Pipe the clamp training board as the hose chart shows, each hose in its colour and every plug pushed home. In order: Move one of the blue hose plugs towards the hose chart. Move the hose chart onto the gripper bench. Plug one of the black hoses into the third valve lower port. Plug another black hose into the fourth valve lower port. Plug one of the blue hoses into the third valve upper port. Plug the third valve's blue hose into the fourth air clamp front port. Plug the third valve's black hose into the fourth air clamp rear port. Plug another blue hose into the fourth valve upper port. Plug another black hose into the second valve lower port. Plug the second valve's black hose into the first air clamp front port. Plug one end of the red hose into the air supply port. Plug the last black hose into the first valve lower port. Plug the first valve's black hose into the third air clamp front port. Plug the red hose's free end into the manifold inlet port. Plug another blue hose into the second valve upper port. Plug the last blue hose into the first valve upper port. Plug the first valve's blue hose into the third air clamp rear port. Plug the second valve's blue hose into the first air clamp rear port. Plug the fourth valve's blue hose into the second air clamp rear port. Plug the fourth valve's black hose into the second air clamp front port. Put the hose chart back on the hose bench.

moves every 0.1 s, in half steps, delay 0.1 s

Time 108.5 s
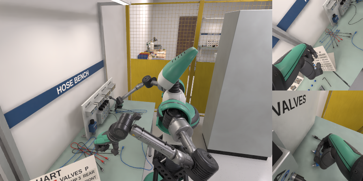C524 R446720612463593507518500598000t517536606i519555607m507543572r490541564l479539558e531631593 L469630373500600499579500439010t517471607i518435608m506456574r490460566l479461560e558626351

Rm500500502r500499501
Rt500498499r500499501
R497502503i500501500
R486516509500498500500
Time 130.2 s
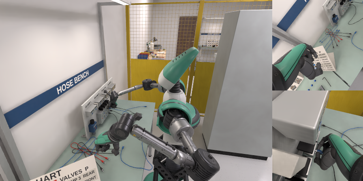C524 R430700581451586489526527593000t515536606i519557609m507545563r490544556l478542551e527638588 L470630373499600499579500439010t517471607i518435608m506456574r490460566l479461560e558626351

Rt505520488i504480486
R489496506
R497496505
R503496503
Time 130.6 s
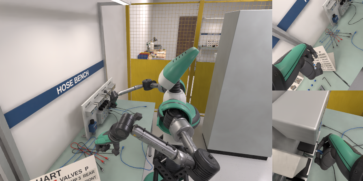C524 R430700582450586489526527593000t514536606i518557609m507545563r490544556l478542551e527638588 L470630373499600499579500439010t517471607i518435608m506456574r490460566l479461560e558626351

R506496501
R506496501
hold
hold
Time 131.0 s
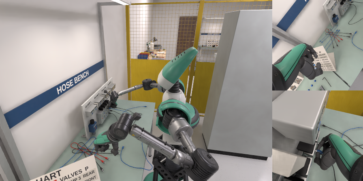C524 R430700581450586489526527593000t516535606i519556609m507545563r490544556l478542551e528638589 L469630373500600499579500439010t517471607i518435608m506456574r490460566l479461560e558626351

Rt502511494i502489493
Rt499500500i500499500
Rt500499500i500501500
Rt500498500i500502500
Rt500498499i500503499
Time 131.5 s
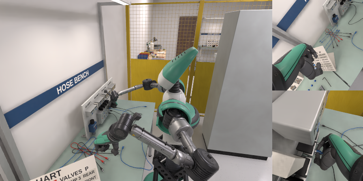C524 R431700582450586489526527593003t516534607i518557609m507545563r490544556l478542551e528638589 L470630373499600499579500439010t517471607i518435608m506456574r490460566l479461560e558626351

Rt500497499i500503499
Rt500493501i499508499m500499504r500498503l500498502
Rt501496500i499506499m500498507r500499503l500499503
Rt501499500m500498507r500498506l501498505
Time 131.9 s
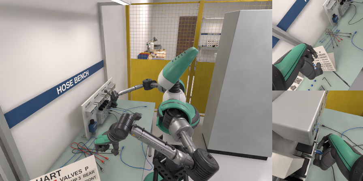C524 R431700582450586489526527593011t516528607i518564608m507544566r490542558l478541553e528638589 L470630373499600499579500439010t517471607i518435608m506456574r490460566l479461560e558626351

Rt502501500m499500506r500499503l500499503
R506496501498502500500t501501500m499500505
R517492503498506498500r500500502l500500502
R528488506495514497500m500500502r500500503
